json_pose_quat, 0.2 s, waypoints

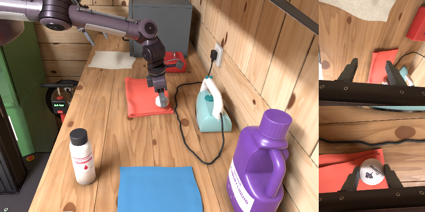R 718 -198 47, 20 0 -98, 3 -100 0, 51. L 446 121 182, 48 -14 -87, 88 14 46, 60. Camera 614 -1043 584, 9 83 -55, 100 -8 4
{"right": {"position": [0.718, -0.198, 0.047], "rotation": [0.000, 0.995, 0.017, 0.099], "gripper": 0.051}, "left": {"position": [0.446, 0.121, 0.182], "rotation": [0.233, 0.645, 0.719, 0.112], "gripper": 0.060}}

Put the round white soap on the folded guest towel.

{"right": {"position": [0.720, -0.197, 0.033], "rotation": [0.000, 0.995, 0.018, 0.101], "gripper": 0.041}, "left": {"position": [0.445, 0.121, 0.182], "rotation": [0.233, 0.645, 0.719, 0.113]}}
